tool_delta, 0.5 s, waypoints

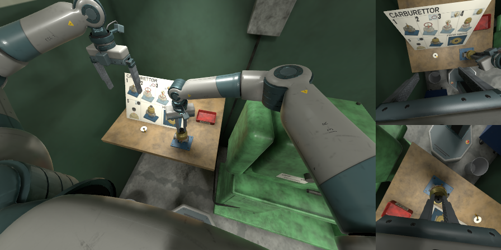R -34 588 426, 0 100 0, -98 0 -17, 24. L -273 357 480, 0 100 0, 97 0 -23, 128. Base. Head 18 52. Camera 1560, 0 79 61, 100 0 0

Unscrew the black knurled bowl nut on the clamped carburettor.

R499500500500500363492 L500500500 B500500500
